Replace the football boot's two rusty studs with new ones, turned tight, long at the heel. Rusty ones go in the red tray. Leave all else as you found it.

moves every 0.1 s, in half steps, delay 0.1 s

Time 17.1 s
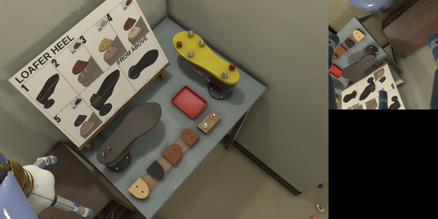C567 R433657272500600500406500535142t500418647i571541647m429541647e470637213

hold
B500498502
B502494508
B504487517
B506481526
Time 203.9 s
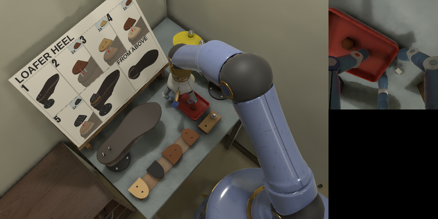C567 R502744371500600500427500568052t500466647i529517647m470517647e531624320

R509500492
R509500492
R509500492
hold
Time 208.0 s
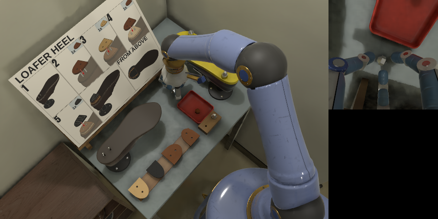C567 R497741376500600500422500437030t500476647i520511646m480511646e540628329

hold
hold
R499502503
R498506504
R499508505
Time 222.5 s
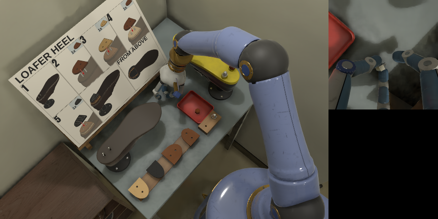C567 R488743373471594482413482545024t500489645i523513647m481511650e543633333

hold
hold
hold
R505496497502494499500
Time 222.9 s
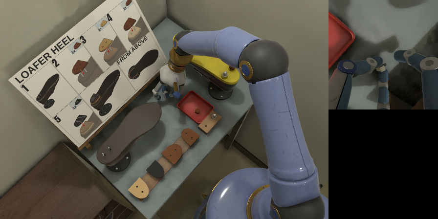C567 R488743373471594482413482545025t500490645i525514647m480511650e543633333

R511492495505490497500
R515490493505490497500
R515492493505490497500
R516492492505488497500
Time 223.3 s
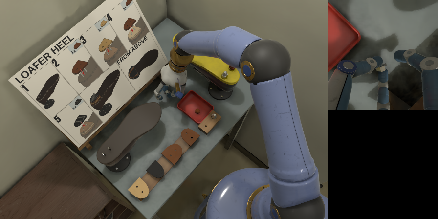C567 R490742372474595483410482539025t500490645i525514647m480511650e543630331

R516488492506486494500
R517488490506482491500
R515488491508478490500
R517486490508476490500
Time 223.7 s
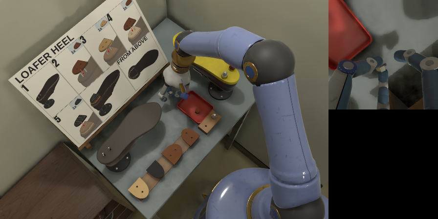C567 R493740370479597484406484530025t500490645i525514647m480511650e543628329

R518486487510474489500
R517488485510474489500
R517490485508474490500
R519492486509474492500
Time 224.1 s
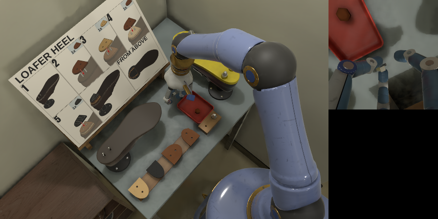C567 R497738368488599488401489511024t500490645i525514647m480511650e542624325

R518494484509472492500
R516496483510470494500
R516498483510468497500
R518498484508468498500
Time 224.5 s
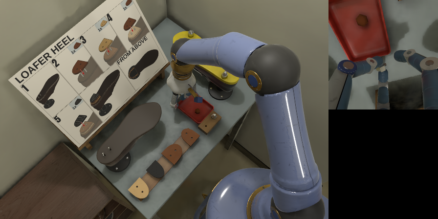C567 R501736365495600494401495488024t500490645i525514647m480511650e542619320

R522498482508468498500
R519496481510468497500
R519496481510468497500
R517496482510468497500
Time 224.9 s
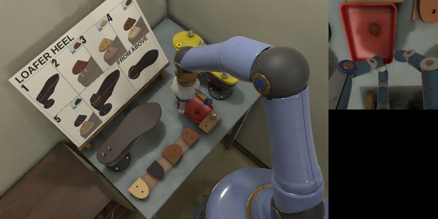C567 R505736361498600500407498464024t500491645i525514647m480511650e544616316

R520498483508468498500
R519498481509468499500
R519498481511468498500
R519500481510468497500
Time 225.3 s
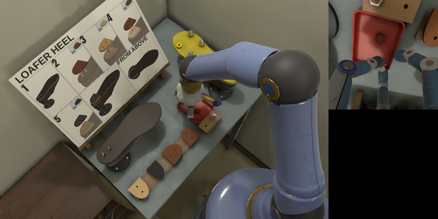C567 R509736357498600506417502444024t500491645i525514647m480511650e547612312

R517500482510468497500
R518500484509468499500
R518498484508468502500
R519500481509468504500
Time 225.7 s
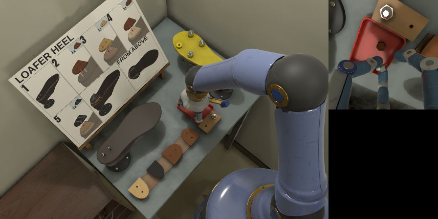C567 R513736354497599513433508426024t500491645i525514647m480511650e549609308

R521500480509468506500
R520500479509468506500
R521500480509468506500
R520502479509466506500
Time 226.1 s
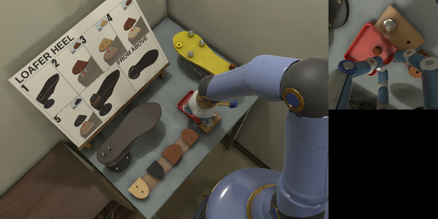C567 R516736350489598518451511413024t500491645i525514647m480511650e554606305

R520502479509466506500
R520500479509466506500
R519498481509468506500
R517500482509468506500
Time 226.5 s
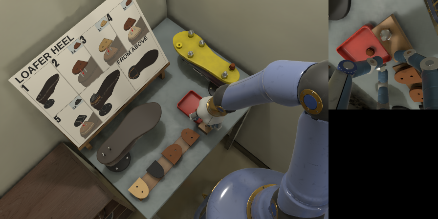C567 R520736346480596521473515405024t500491645i525514647m480511650e561605303

R517500485509468506500
R515502486507468508500
R514504489507466508500
R510504494506470506500
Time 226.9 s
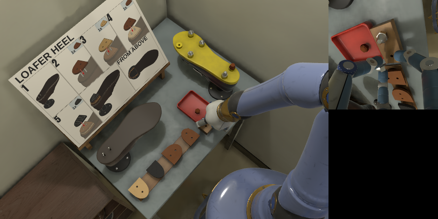C567 R523736342471593521495520402024t500491645i525514647m480511650e571606304

R505502497502482503500
R502500499501494502500
hold
hold
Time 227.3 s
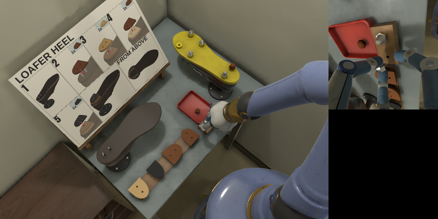C567 R524736342467592519506522403024t500491645i525514647m480511650e575607305

hold
R500500500501498502500
R502502499500492504500
R503504498500486504500
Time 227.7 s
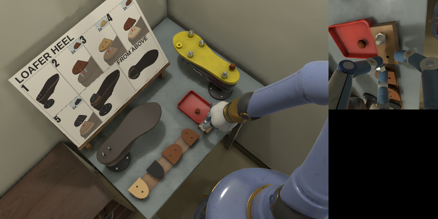C567 R524736341466592519507523403024t500491645i525514647m480511650e577607306

R505504497500482507500
R504504495500482507500
R505506497501482509500
R503506498501482509500
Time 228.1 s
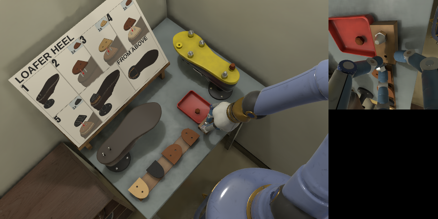C567 R525737341460590515518523404024t500491645i525514647m480511650e589612310

R503506498501482509500
R503506498501482506500
R502508499501482506500
R500508500500484507500
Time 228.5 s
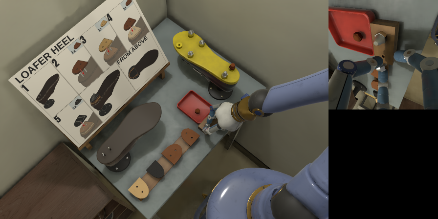C567 R525738340453588510529525408024t500491645i525514647m480511650e601620313

R501506502499490505500
R500504500
R499506498
R500506500
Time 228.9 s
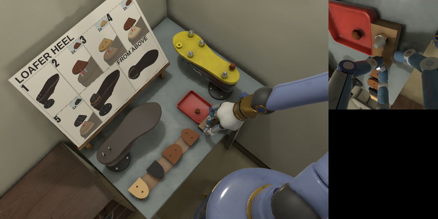C567 R525739340450586506534526410024t500491645i525514647m480511650e607625314

R500508500
R500508500
R500508500502500499500
R500500500500500500500
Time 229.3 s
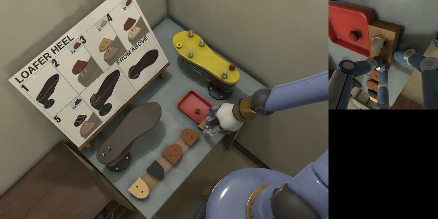C567 R525741340450586506534526410024t500491645i525514647m480511650e605625316

hold
hold
hold
hold
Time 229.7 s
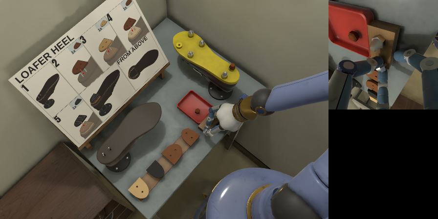C567 R525741340450586506534526410024t500491645i525514647m480511650e605625316

hold
Rt500500499m503497499
R500500500502500499500t500497500m498501500
hold
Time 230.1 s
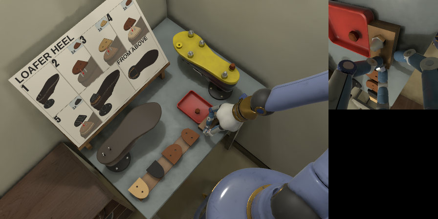C567 R525741340450586506534526410026t500490644i525514647m479511650e605625316

Rt500497500m498501500
Rt500497500m498501500
Rt500497500m498501500
Rt500497501m498501500
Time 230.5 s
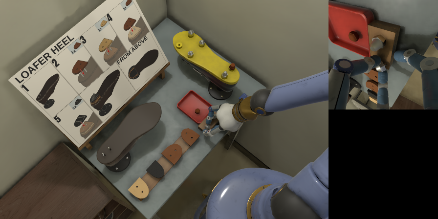C567 R525741340450587507534526410030t500486644i525514647m477513650e604624315

Rt500497502m498502500
hold
Rm498502499
hold
Rm498501499
hold
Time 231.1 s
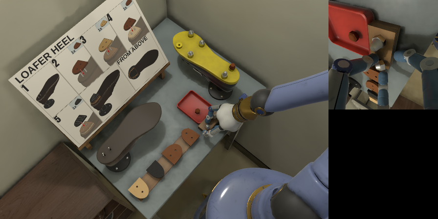C567 R525741340450587507534526410034t500483646i525514647m474515649e604624315

R500498500m498501499
R500494500498502497500
R500490500496504493500m498501499
R500488500496504493500m499501499
R503486501498504492500m500500499
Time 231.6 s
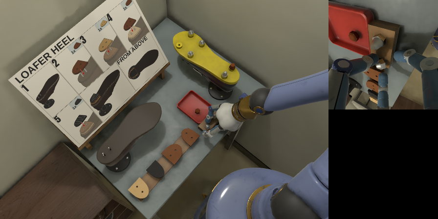C567 R525740340453588506533524409036t500483646i525514647m472516648e603623315

R501488502498504492500m501499499
R499490498497504490500m502499499
R497492499492506484500
R497492499488510477500
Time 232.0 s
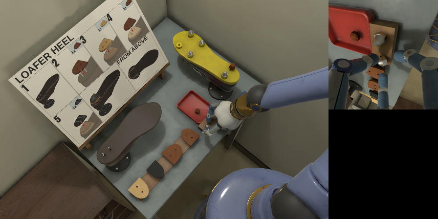C567 R526738340459591505532520407035t500483646i525514647m473515647e599619313

R496492500486514473500
R496490500488514472500
R496490500488512472500
R496492500488512472500
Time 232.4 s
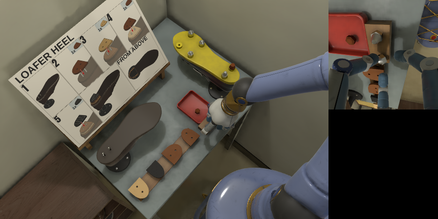C567 R526736340477597500525506403035t500483646i525514647m474515647e588615315

R496494500488514472500
R495494499488514472500
R495496499488514472500
R494498501488512472500
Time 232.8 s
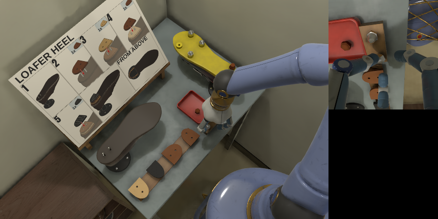C567 R525735340494600493517494402035t500483646i525514647m474515647e580615317

R497498502489512474500
R496498500490512476500
R496500500491510477500
R494502501490508480500
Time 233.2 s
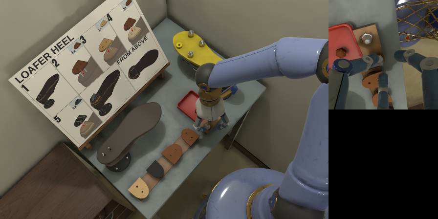C567 R525735339513598484504483402035t500483646i525514647m474515647e570619324

R495500503490510480500
R497500502492510479500
R496502500492510479500
R494502501492510479500
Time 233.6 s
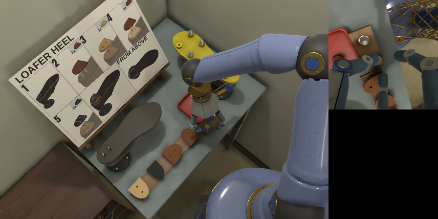C567 R524735340525594476494477403035t500483646i525514647m474515647e564624329

R495502503490510480500
R495502503490510480500
R495502503490510480500
R495504503492508479500
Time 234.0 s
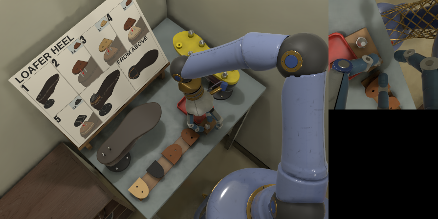C567 R523735340536587467483472406035t500483646i525514647m474515647e557630334

R494504501492508479500
R494504501490508480500
R497502502494506487500
R498502501
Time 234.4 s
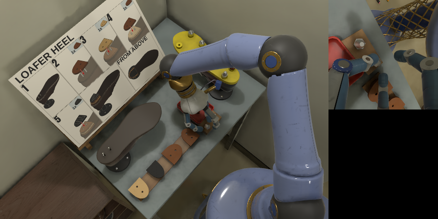C567 R522736340546579459474468409035t500483646i525514647m474515647e551636338

hold
R500500500
Rt500494500i495497500m506496500
R502502499
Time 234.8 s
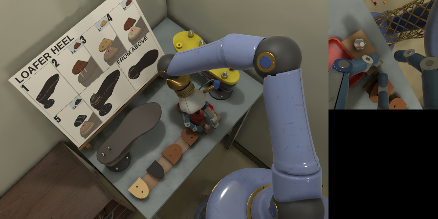C567 R522736340546579459473469409034t500482647i524514647m475515647e551636338

R502506496
R504508495
R504508495
R504510495
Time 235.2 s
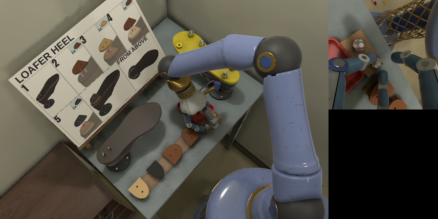C567 R523737340546579460473469409030t500477647i520512647m480511647e551636338

R501510495
R501510497
R501508497
R502506499
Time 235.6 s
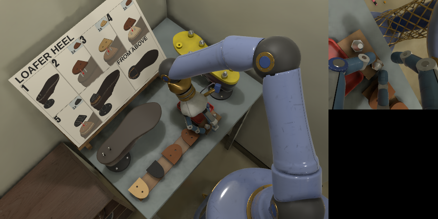C567 R523739339546579460473469409030t500477647i520511647m480511647e551637338

R500504500
R500500500
hold
Rt500499501
hold
Rt500499501
hold
Rt500504500m502499500
Rt500503501
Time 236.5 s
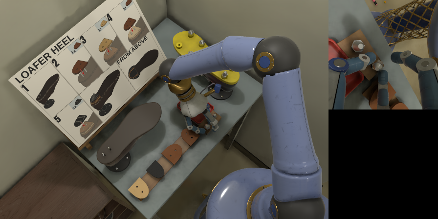C567 R523739339546579460473469409029t500478647i520511647m480511647e551637338

hold
Rt500502500m502499500
Rt500502499m502499500
Rt500502498
